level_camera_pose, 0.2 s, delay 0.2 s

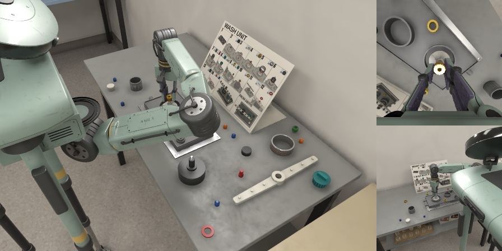R -79 728 933, 0 100 1, -95 0 30, 23. Base. Camera 824, 0 69 72, 100 0 0
R480682483500600501405500530023 B500500500

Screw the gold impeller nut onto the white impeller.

R480684483499600499405500530016
